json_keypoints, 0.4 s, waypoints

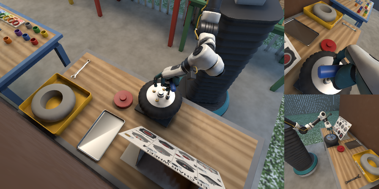R 523 -388 208, 27 -3 -96, -27 -96 -5, 7, tips 18 48 115, 20 34 80, 4 106 126, -11 36 60, -22 39 55. Base. Camera 961 -440 887, -51 -7 -86, -13 99 -1
{"arm": {"points": [490.2, -384.3, 323.7, 526.5, -375.1, 209.0, 519.3, -400.8, 207.7], "thumb": [18.1, 48.3, 114.8], "index": [19.9, 34.2, 79.6], "middle": [3.9, 105.8, 125.5], "ring": [-10.7, 36.3, 60.2], "little": [-22.1, 39.0, 55.0]}, "base": [0.0, 0.0, 0.000]}

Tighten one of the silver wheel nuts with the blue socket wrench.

{"arm": {"points": [488.3, -380.5, 324.6, 525.3, -380.0, 210.0, 517.4, -398.3, 209.2], "thumb": [22.9, 69.6, 101.5], "index": [18.5, 31.7, 77.6], "middle": [3.9, 105.5, 125.5], "ring": [-8.8, 39.3, 56.1], "little": [-21.1, 36.9, 51.1]}, "base": [-0.2, 0.0, 0.000]}
